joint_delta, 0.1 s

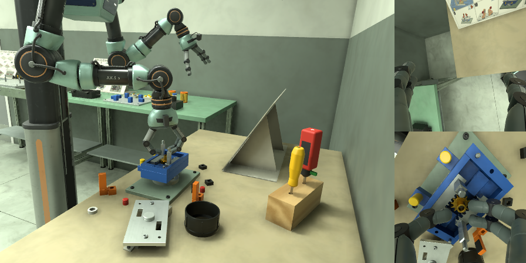R joints -22 3 113 4 -86 -13, 311 -242 101, 8 2 -100, 97 23 8, 21, tips 0 -19 129, 12 18 130, -12 18 130. L joints 1 10 133 10 -106 53, 462 260 340, 47 0 -88, -62 -71 -33, 126, tips 0 75 145, 12 -74 147, -12 -74 147. Torso joints 937. Base. Camera 298 -1071 418, 12 95 -28, 99 -12 5

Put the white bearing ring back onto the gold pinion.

R491508553506454504510t500495500i500505500m500505500 L499500501500500500500 B500500500
